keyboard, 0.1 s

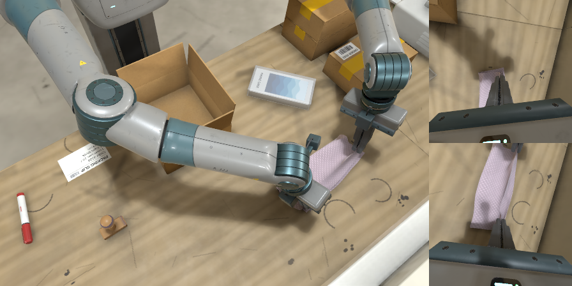R 219 782 265, 35 94 5, 70 -22 -68, 3. L 373 763 410, 13 98 -12, 73 -18 -66, 3. Camera 809, -1 88 48, 100 1 0

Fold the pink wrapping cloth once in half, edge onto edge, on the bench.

R> x1 L> a2 f2 s1 x2
